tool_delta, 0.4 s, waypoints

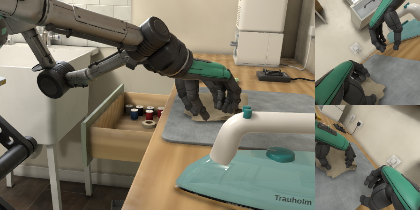R 123 224 680, 30 94 15, 84 -33 44, 26, tips 15 26 125, 21 67 125, 4 67 125, -12 68 122, -27 70 109. L 125 260 804, 44 87 -22, -78 49 39, 46, tips 15 -17 124, 21 -78 125, 4 -78 125, -13 -78 122, -28 -80 109. Camera 471, 1 31 95, 100 -3 0

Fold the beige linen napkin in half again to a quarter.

R501500501499501499501t500500500i500500501m500499500r500499500l500499500 L497505499500500500503t501503501i500500500r500500500l500500500
